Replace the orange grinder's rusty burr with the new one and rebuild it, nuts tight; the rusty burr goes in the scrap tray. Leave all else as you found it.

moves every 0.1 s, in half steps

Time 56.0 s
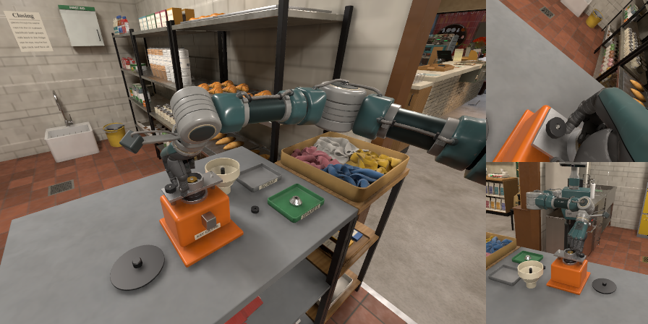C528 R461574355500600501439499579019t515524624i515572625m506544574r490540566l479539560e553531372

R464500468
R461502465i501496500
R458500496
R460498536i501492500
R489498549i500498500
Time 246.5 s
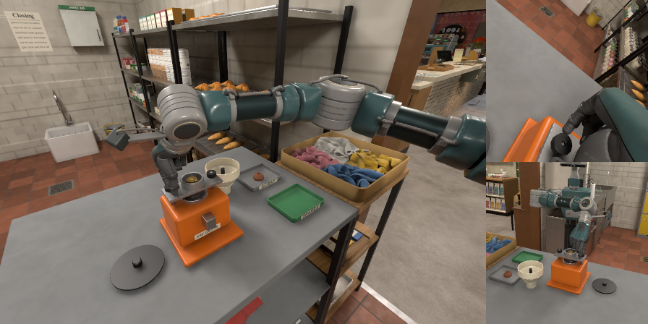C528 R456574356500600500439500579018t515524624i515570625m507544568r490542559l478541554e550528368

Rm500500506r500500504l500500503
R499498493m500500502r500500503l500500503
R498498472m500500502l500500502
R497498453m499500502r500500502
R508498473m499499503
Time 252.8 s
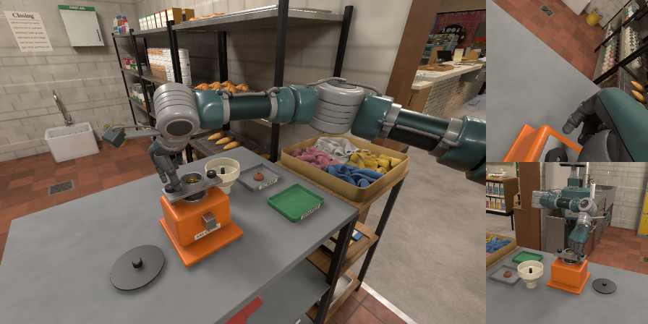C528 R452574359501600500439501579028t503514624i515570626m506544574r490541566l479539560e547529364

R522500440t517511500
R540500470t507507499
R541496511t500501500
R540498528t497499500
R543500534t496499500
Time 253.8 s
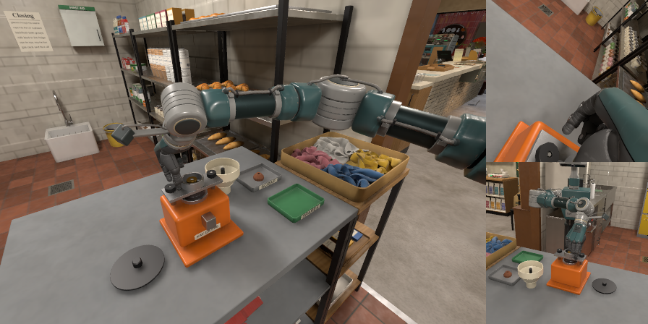C528 R455574361501600500439501579020t509522624i515570626m506544574r490541566l479539560e550528368

R467498465
R491500450t512507501
R522500442t514512500
R542500471t505506500
R542496510t499501500e526492533
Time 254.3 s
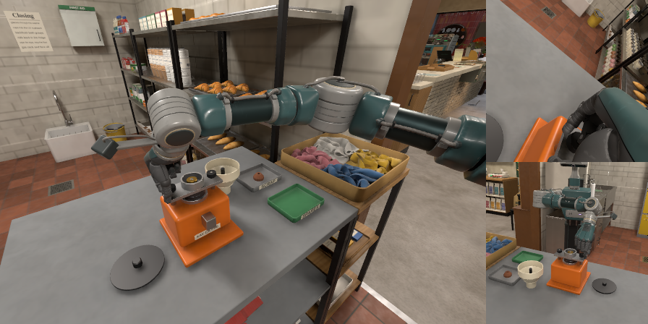C528 R455574351500600500439500579018t518525625i516571626m506544574r490541566l479539560e548528366

R542498527t497499500e532490536
R542500532
R512498541i499490498
R471498550
R456502523i500499500
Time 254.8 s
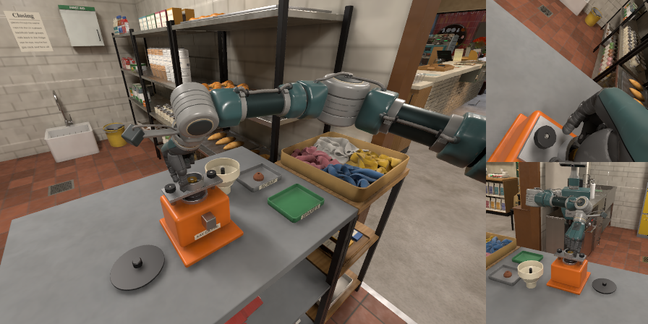C528 R459574362500600500439500579018t515524625i515569625m506544574r490540566l479539560e553528371

R461502485
R465498470
R467498465
R491500447t513505500
R522500440t516511500e504490504
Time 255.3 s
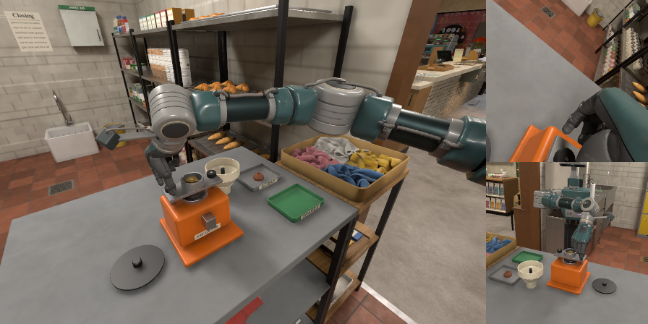C528 R452574355501600500439500579023t512519625i515570626m506544574r490541566l479539560e546529363

R542500471t506506499e522486526
R541496511t499501500e526494533
R539498526i499500500
R543500534t497499500i498496499
R513498543i499491498
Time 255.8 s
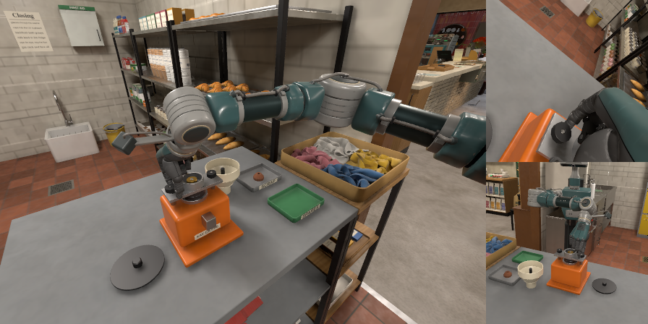C528 R461575356500600500439500579020t516524624i515574626m506544574r490540566l479539560e553527372

R473498550i500494499
R456502523i500499500
R461502485
R464498468
R467498465t508502501
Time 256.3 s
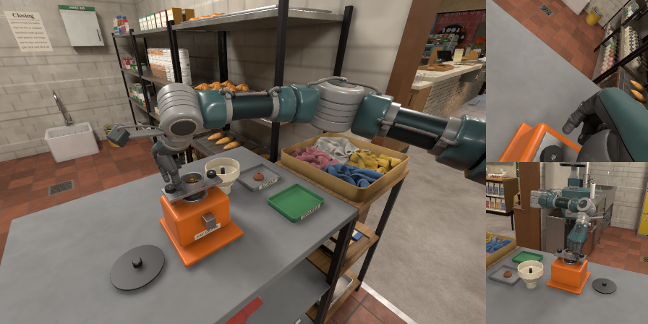C528 R454574360501600500439501579024t504518624i515570625m506544574r490541566l479539560e548529366

R493500449t513506501e485494478
R524500441t515512500e508486506
R542498471t505506499
R541496511t499501500
R540498528t497499500
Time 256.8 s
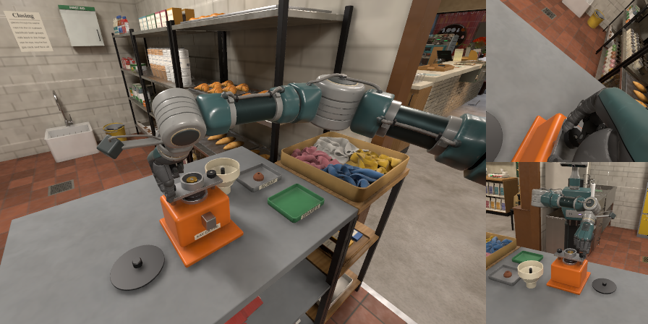C528 R456574351500600500438500578019t518525624i517575626m506544574r490540566l479539560e549527367

R547500530
R535498514i498490499
Rt499499500i499493499
R499500496i500498500
hold
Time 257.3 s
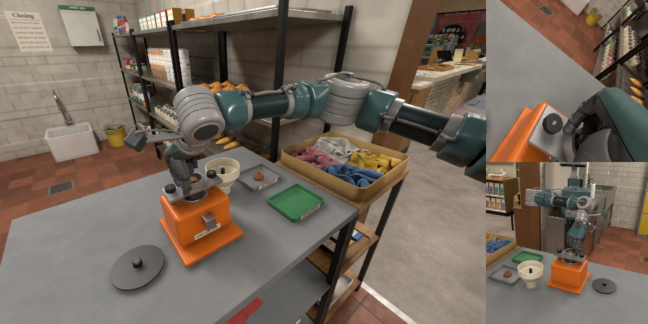C528 R463574356500600500439500579018t515523624i515570625m506544574r490541566l479539560e554527373

R498500504
R480498528i500501500
R459498547
R457500524
R465502486
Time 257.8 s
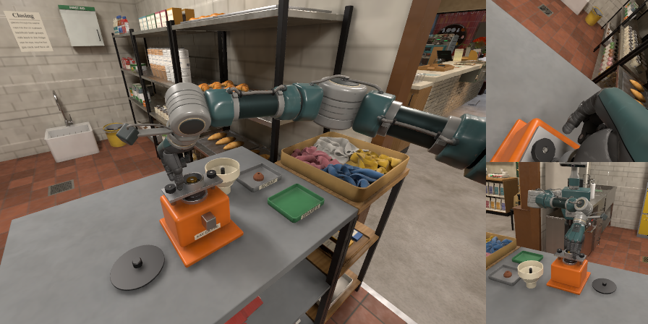C528 R456575363501600500439501579020t514523624i515571625m506544574r490541566l479539560e551529370

R465500467
R465500464t507502500e470498457
R491500447t513506501
R522500440t515512500
R542500471t506507500
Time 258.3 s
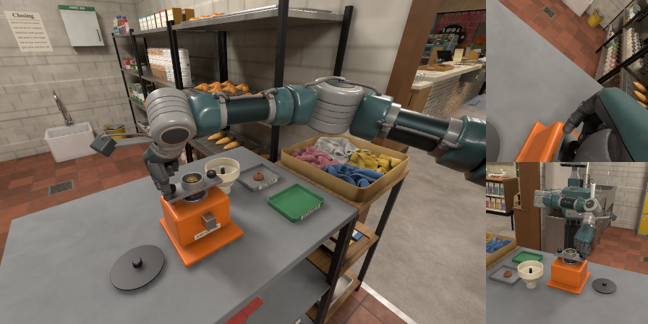C528 R453575352501600500439500579019t517523625i515571625m506544574r490540566l479539560e547528364

R541496511t499501500
R540496528t497499500
R542498532t497498500i499494499
R512498541i499491499
R472498549
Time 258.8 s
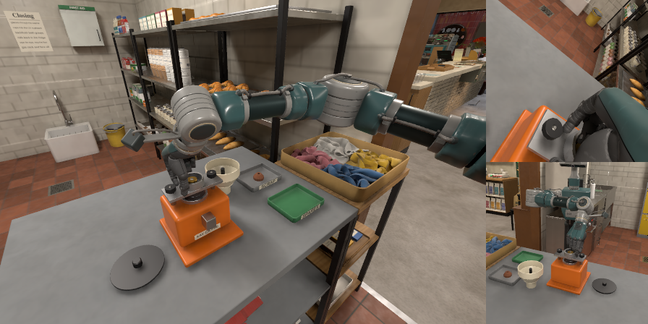C528 R461574359500600500439500579019t515523624i515571625m506544574r490540566l479539560e554528372

R456502523i500499500e477504473
R461502485
R465498470i500501500
R467498465t507502500
R493500449t513507500
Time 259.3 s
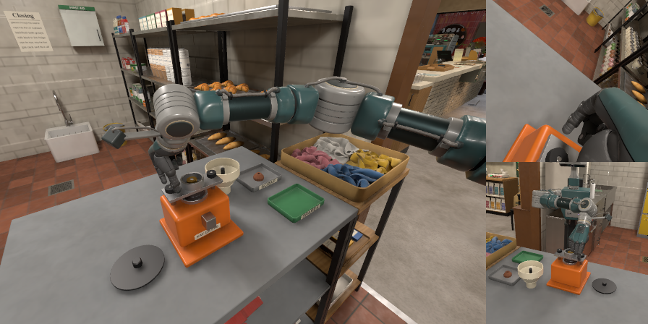C528 R452575359501600500439501579029t505513624i515570625m506544574r490541566l479539560e547529364

R524500441t514513500
R542500471t505506500
R541496511t499501500e525492532
R539498526t497498500e530492535
R542500532i498495499
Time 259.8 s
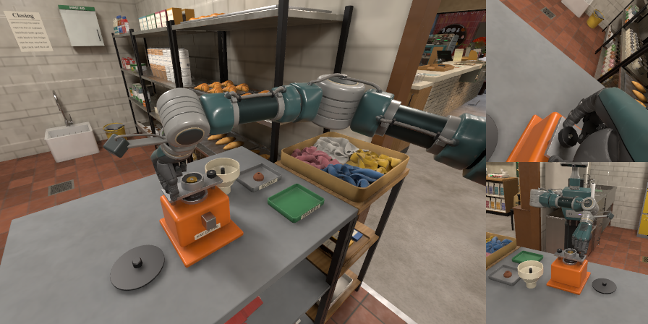C528 R458575354500600500438500579022t516524624i516578626m506544574r490540566l479539560e551527370

R512498541i499490499
R473498550
R456502523i500499500
R461502485
R464498468
